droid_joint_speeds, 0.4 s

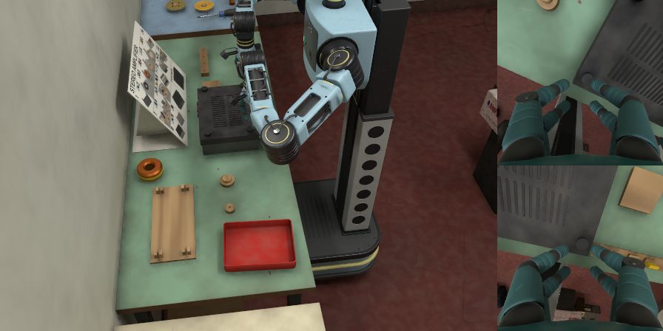R joints 64 51 -75 138 75 -98 159, 310 -134 947, 0 0 -100, 25 -97 0, 30, tips 19 -23 131, 19 23 131, -19 23 131, -19 -23 131. L joints 67 45 -76 136 77 -100 -154, 309 111 958, 0 0 -100, 47 -88 0, 29, tips 19 23 131, 19 -23 131, -19 -23 131, -19 23 131. Torso joints 721. Base. Camera 414 1321 2030, -4 -68 -73, -99 10 -4

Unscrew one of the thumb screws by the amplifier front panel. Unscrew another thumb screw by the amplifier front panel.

[0.01, 0.00, 0.00, 0.01, 0.00, -0.01, 0.01, 0.72, 0.000, 0.000, 0.000, 0.000, 0.000, 0.000, 0.000, 0.000, 0.000, 0.000, 0.000, 0.000, 0.04, -0.01, -0.07, 0.01, -0.02, 0.06, -0.19, 0.72, 0.000, 0.000, 0.000, 0.000, 0.000, 0.000, 0.000, 0.000, 0.000, 0.000, 0.000, 0.000, -0.002, 0.000, 0.000, 0.000]
